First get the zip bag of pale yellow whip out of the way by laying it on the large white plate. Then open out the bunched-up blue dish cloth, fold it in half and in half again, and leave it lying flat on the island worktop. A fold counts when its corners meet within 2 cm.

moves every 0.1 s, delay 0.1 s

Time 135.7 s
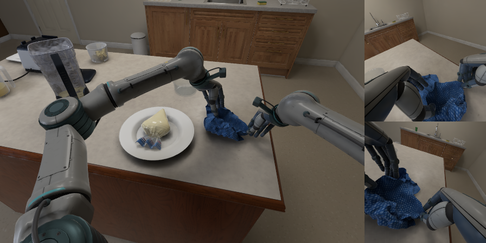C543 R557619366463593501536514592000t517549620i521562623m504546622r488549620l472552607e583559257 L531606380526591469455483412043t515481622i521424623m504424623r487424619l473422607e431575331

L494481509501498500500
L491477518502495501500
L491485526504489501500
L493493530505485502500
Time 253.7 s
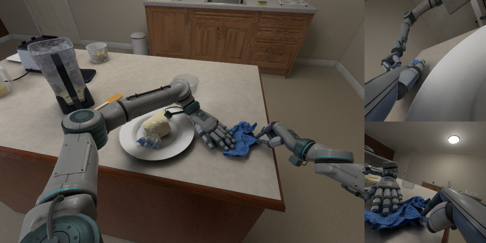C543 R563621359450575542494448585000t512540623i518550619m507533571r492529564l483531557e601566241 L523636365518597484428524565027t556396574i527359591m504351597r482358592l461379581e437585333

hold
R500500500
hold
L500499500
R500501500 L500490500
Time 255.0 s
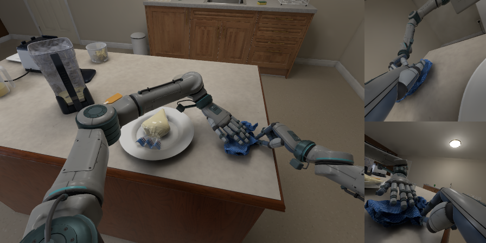C543 R563621359449575543493447584000t512540623i518550619m507533571r492529564l483531557e601567241 L534631365518597484428524565027t556396574i527359591m505351597r482358592l461379581e447583335

L502518500
L500511500500500500500
hold
hold
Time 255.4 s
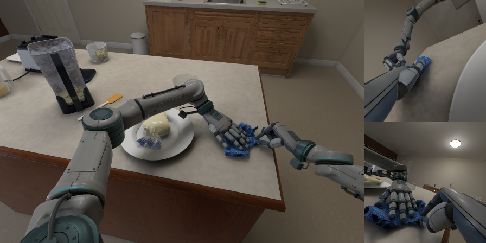C543 R563621359449575543493447584000t512540623i518550619m507533571r492529564l483531557e601567241 L535636365518597484428524565027t556396574i527359591m504351597r482357591l461379581e448585335

hold
L500501500
Rt504519493i502489496m500499499 Li500501500r501501501
R500499501t504511495i501496498m500500504r499500503l500500502 L500502500
R500499502t503499498i499507502m500501507r499500506l500500508 L500503500i500502502r501502502
R500499503t502492499i498513503m500501512r499502512l499501512 Li500502502r500503502
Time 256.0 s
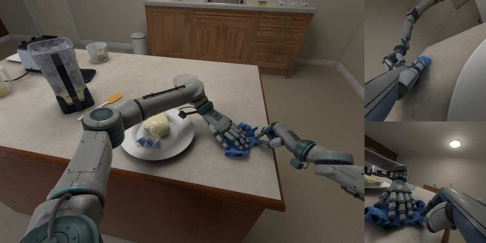C543 R563621360449575543493447584000t513539623i518551620m507533574r492529567l483531559e601567241 L535637365518597484428524565027t556396574i527359591m504350596r483358592l461379581e448585335

R499498503t502491499i497514503m500503512 Lm500500501
R499498503i498508501m499503509r500502506 Li500502502
R500498503t500497500 Li500502502
Rl501501502 Li500502503m500501502r500501502
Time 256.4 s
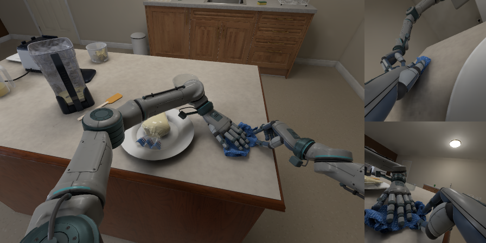C543 R563620361449575543493447584004t515531622i516564622m506536586r492531577l482532569e600566242 L535637365519597484428525565027t556396574i527360592m504349596r483360593l461379581e448585335

Rm500500501r500500501
Lm500501501
Rl500500501 Li500501502m500501502r500501502
hold
Li500501501
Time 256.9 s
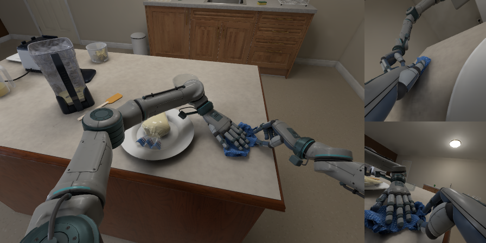C543 R563620361449575543493447584005t515531622i516564622m506537587r492531579l482532570e600566243 L535637365519597484428525565027t556396574i527360593m504350597r483359594l461379581e448585335

Li500501501r500500501
R505498500499500500500 Lm500501501
R514493499498501500500
R517488497495503499500 Lm500502500r499500500
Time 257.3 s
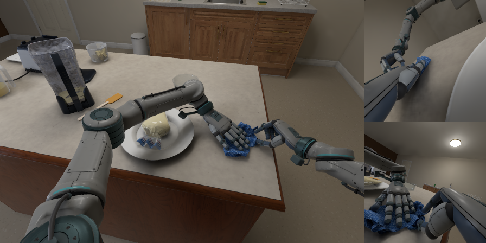C543 R566618361449575542493448585005t515531622i516564622m506537587r492531579l482532570e599564242 L535637365519597484428525565027t556396574i527360593m505350597r483359594l461379581e448585335

R513487494489506499500e486460501 Li500501501r499499499
R508486493485508498500e476450503 Lr499499498
R507486492484509497500i500499500 Lm499502502r500499498
R507487491484509498500 Li500501501m499503503
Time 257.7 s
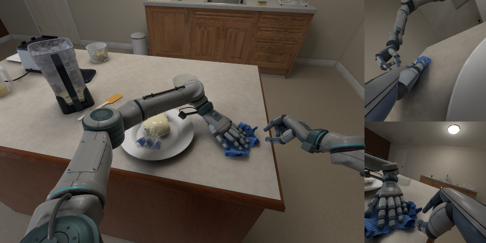C543 R571613357455584532502465594005t515531622i516564622m506537587r492531579l482532570e591545243 L535637365519597484428525565026t556396574i527360592m504351596r482358592l461379581e448585335

R508487492484509498500
R507489494487507498500 Lm500503504
R503494498493503498500 Lm500503504
R501499500498501499500 Lm500503505
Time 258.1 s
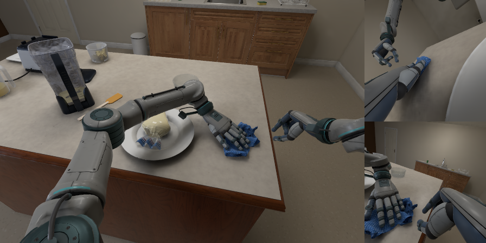C543 R574609354460589521512482598004t515531622i516563622m506536587r492531579l482532570e576532246 L535637365519597484428525565026t556396574i527360592m504351596r482357591l461379581e448585335

hold
Li500500501
R498500506498497499500t500503499i500502500m500500499r500500499 Lm500502503
R495501519495493496500t500499500m500500499
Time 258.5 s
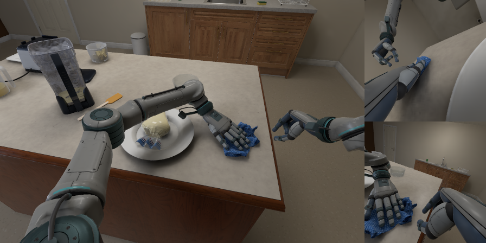C543 R573609355460590519510483598004t515531622i516564622m506536587r492531579l482532570e574533248 L535637365519597484428525565026t556396574i527360593m504351597r482357591l461379581e448585336

R491502529493489494500t500503499i500501500
R489502533492487494500t501507498i501495500m500499497r500499496l501500498
R489504530492488494500t501512496i501490498m500498496l501499496 Li499500500
R488511525493491495500m500498496r500499496l502499496
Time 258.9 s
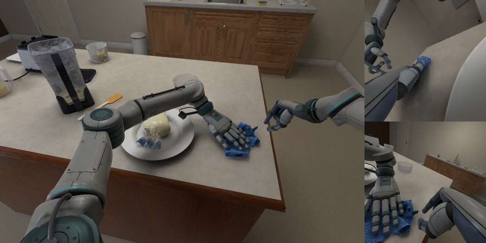C543 R570610367466594501492496600000t516538620i516560622m506536584r492531576l482532568e564547263 L535637365519597484428525565027t556396574i527360592m504350596r482357591l461379581e448585335

R488516517496494497500t499492502i499505501m500501503r500501502l500501502
R490519508499497498500m500501503l500501502 Li500500499
R495515502 Li500500499m500503504
R497508500m500501501l500501502 Li500501499
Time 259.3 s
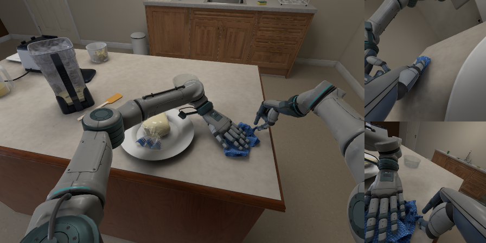C543 R565617371470595495486500599004t515532622i515564622m506536586r492532578l482532568e562559268 L535637365519597484428525565027t556396574i526359592m504350596r482357591l461379581e448585335

R500502500l500500502 Li500501500
Rm500500501 Lm500502502
Li500501501m500502502
R500499500t501505500i501495499 Li500501502
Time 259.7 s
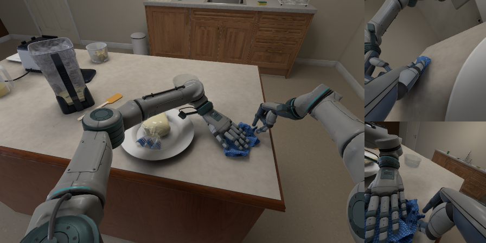C543 R565618371470595496486500599005t515530622i515565623m506536587r492532578l482532570e561559268 L535637365519597484428525565027t556396574i526360591m504350597r482357591l461379581e448585335

R499499500 Lm500503503
R499499500t500505500i500497499 Lm500504504
Rt500504500i500503500 Li501500500
Ri499504501
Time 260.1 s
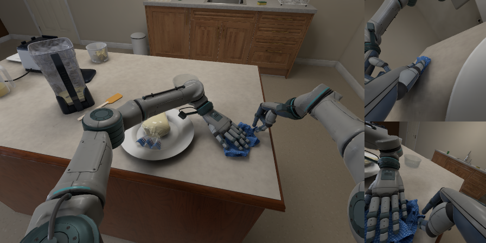C543 R565617371470595496486500599000t515536622i516561622m506536587r492532578l482532570e561558268 L535637365519597484428525565026t556396574i526360592m504350597r482357591l461379581e448585335

Rt500504500i499508501
Rt500504500i499508501
Rt500504500
Rt500504500
